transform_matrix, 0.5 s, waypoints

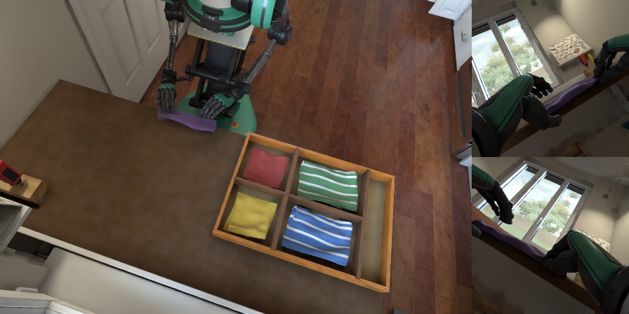R 423 -78 745, 85 38 -38, 35 15 93, 0, tips 15 35 127, 20 51 126, 2 50 127, -13 48 122, -28 49 109. L 402 76 750, 77 -38 -51, -49 16 -86, 56, tips 15 -11 124, 21 -82 125, 4 -83 125, -12 -83 122, -28 -84 110. Base. Camera 1098 355 1764, -47 -8 -88, -30 95 7
right matrix: -0.406 0.346 0.846 0.423 0.914 0.154 0.376 -0.078 -0.001 0.925 -0.379 0.745; gripper: 0.000; thumb: 0.015 0.035 0.127; index: 0.020 0.051 0.126; middle: 0.002 0.050 0.127; ring: -0.013 0.048 0.122; little: -0.028 0.049 0.109
left matrix: -0.402 -0.490 0.774 0.402 -0.914 0.155 -0.376 0.076 0.064 -0.858 -0.510 0.750; gripper: 0.056; thumb: 0.015 -0.011 0.124; index: 0.021 -0.082 0.125; middle: 0.004 -0.083 0.125; ring: -0.012 -0.083 0.122; little: -0.028 -0.084 0.110
base: 0.000 0.000 0.000

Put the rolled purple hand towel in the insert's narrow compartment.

right matrix: -0.405 0.341 0.848 0.426 0.914 0.154 0.375 -0.078 -0.003 0.928 -0.374 0.746; thumb: 0.018 0.069 0.115; index: 0.019 0.037 0.120; middle: 0.004 0.041 0.122; little: -0.028 0.050 0.109
left matrix: -0.407 -0.342 0.847 0.422 -0.914 0.157 -0.375 0.077 -0.004 -0.926 -0.377 0.738; index: 0.021 -0.083 0.125
